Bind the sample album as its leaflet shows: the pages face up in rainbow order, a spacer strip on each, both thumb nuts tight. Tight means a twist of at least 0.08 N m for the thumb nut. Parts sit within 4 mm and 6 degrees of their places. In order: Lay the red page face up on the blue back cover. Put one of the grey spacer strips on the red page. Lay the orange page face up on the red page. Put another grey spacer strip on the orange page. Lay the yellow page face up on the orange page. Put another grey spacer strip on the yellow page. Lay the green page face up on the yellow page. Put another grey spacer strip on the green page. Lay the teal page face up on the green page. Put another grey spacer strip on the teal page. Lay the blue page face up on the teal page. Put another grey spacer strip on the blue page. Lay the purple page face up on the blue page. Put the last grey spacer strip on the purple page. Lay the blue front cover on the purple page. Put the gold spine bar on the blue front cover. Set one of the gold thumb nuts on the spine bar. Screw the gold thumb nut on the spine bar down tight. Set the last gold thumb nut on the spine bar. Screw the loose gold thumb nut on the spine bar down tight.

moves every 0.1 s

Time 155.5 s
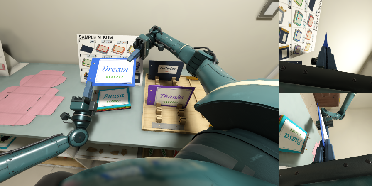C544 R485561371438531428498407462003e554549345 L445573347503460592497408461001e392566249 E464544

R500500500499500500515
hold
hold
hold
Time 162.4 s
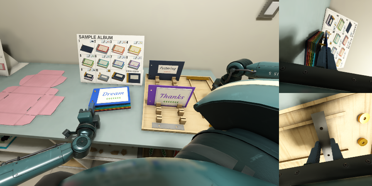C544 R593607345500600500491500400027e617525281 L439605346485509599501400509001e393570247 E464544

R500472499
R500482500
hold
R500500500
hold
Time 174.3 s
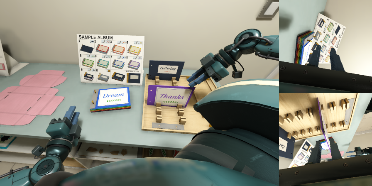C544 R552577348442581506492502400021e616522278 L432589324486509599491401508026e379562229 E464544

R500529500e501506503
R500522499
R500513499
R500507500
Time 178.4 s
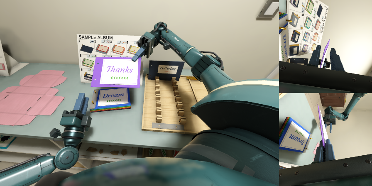C544 R489560369439536430498410456003e560553343 L442578334501469595497405469026e385567238 E464544

R482504506491500501500 L508491508509503502500
R490503503495500501500 L504495504506502501500
R495501501498501500500 L501498502
R497501500499501500500 L500499501
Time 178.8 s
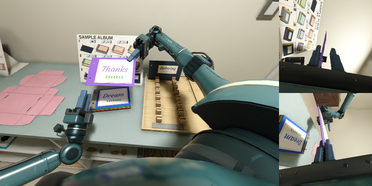C544 R485561370438531428498407462003e552554345 L444576336504462593497407462026e387568240 E464544

hold
hold
hold
L501497510501500500494
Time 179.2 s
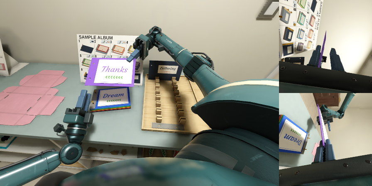C544 R485561370438531428498407462003e552554345 L444576336504462593497407462026e387568241 E464544

L501494520501500500488
L501493523501500500500
L500493520501500500500
R500499500 L500495514
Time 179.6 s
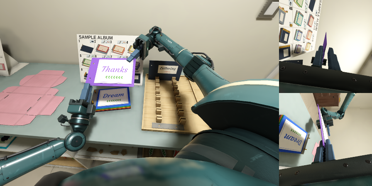C544 R485561370438531428498407462003e552554345 L444573344504461592497408461014e391568246 E464544

L501497509
L500499505
L500499503500500499503
R500500500
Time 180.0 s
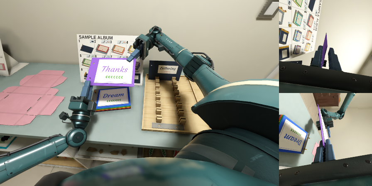C544 R485561370438531428498407462003e552554345 L444572347504460592496408461017e392567247 E464544

L501500500500500500495
L500500500500500501483
hold
L500500500500500500500
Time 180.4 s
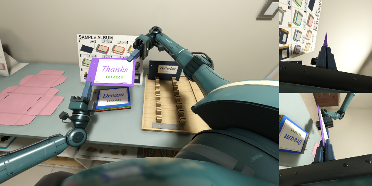C544 R485561370438531428498407462003e552554345 L444572347504460592497408461001e392567247 E464544

hold
R500500500500500500515
hold
hold
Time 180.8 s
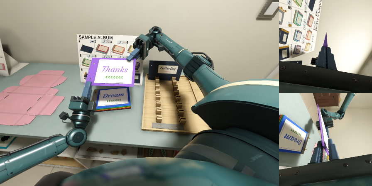C544 R485561370438531428498407462018e552554345 L445573347504461592497408461001e392567247 E464544

hold
R502500500500500500506
R513498503
R526497505
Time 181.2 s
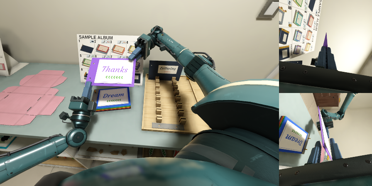C544 R489560371438531428498407462024e553554345 L445573347504461592497408461001e392567247 E464544

R535500502504500500500
R537507495509500499500 L500501500
R532512487514500499500 L498506500496499500500
R527516482517500499493 L497513499491497499500e497498498
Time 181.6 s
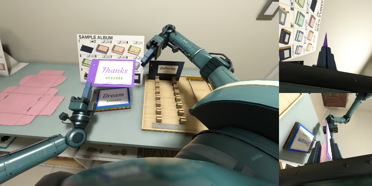C544 R502564368438542433497414449023e567553341 L444574347503464593497407464001e391567247 E464544

R523518479519500498500 L495519498487495499500e496498497
R522518479519500498494 L494524498484494499500e497499497
R522517479518500499500 L492525498482493500500
R523517480518500499496 L492525497482493500500
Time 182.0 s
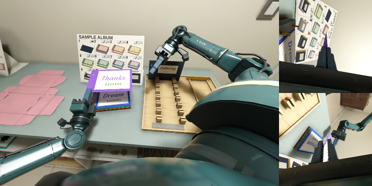C544 R512571359439560448495431428008e587549331 L441584347494487599499401487001e390566246 E464544

R523517479518500498500 L493526497483494499500
R523518478519500498494 L494527497484495499500
R524520477519500499500 L495527498488496499500
R525522475518500499500 L497526499493497500500
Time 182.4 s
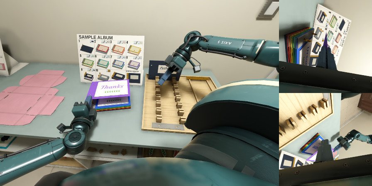C544 R522580350441573466493454412000e603531316 L439595346487507599499400507001e390566246 E464544

R526524471518500499500e518447458 L499520499
R527525467518500498500 L500512499
R527526464516501499500 L500506500
R525528463515501499500 L501504500
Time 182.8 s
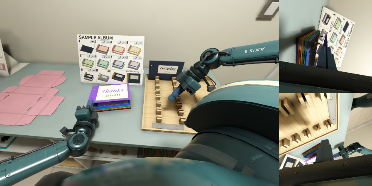C544 R533591336442580486492477403000e609511298 L439600346486509599499400509001e392569246 E464544

R524529464514500499500
R523528465513500499500
R520525470511500499500
R516521477509500499500
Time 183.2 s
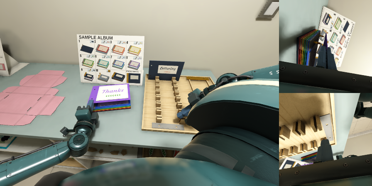C544 R541603322443582501492495400000e610504285 L439600346486509599499400509001e392569246 E464544

R511514485506500499500
R507508491503500499500
R504504496
R502503498
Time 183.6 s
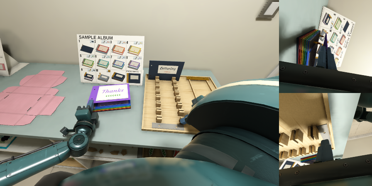C544 R544606319444583505491500400000e610504281 L439600345486509599499400509001e392569246 E464544

hold
hold
hold
Re502504496
Re506510489
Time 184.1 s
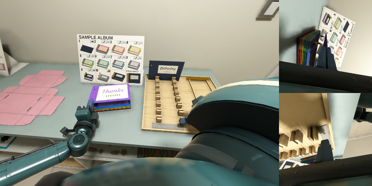C544 R544606319444583504491499400000e611504281 L439600345486509599499400509001e392569246 E464544

Re508515485
Re509517484
Re509518484
Re508520484
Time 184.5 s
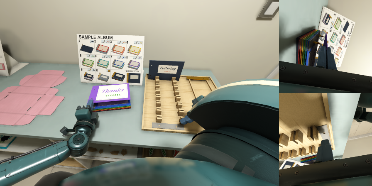C544 R544606318444583504491499400000e614511274 L439600346486509599499400509001e392569246 E464544

Re507522484
Re507524482
Re505525484
hold
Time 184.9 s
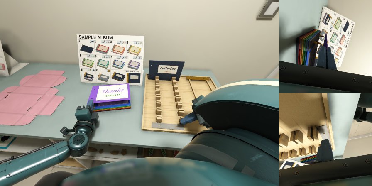C544 R544606318444583504491499400000e617521267 L439600345486509599499400509001e392569246 E464544

hold
hold
R499508499 L499502500500500499500
R498517499e502505510 L499504500
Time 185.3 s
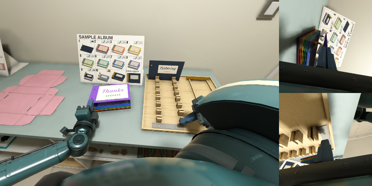C544 R544607318444583504491499400000e617522268 L439600346486509599499400509001e392569246 E464544

R498519498e501508511 L499504500500501499500
R498516498 L500503501
R499513498 L498502500
R501510499 L499502500
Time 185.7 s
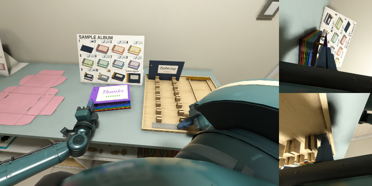C544 R543614318444583504491499400000e617525272 L439602346487509599498400509001e392569246 E464544

R508505499
R516503499 L501502500
R522503499 L502502501
R523503499500500499500 L502502501
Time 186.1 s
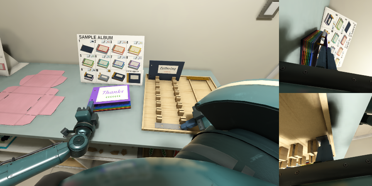C544 R548615317443582505492500400000e617525268 L439603346487509599498400509001e392570246 E464544

R524503498 L500502501
R525503498500499499500 L499503500
R525503498500498499500 L499504500
R524503499500497499500 L500503499
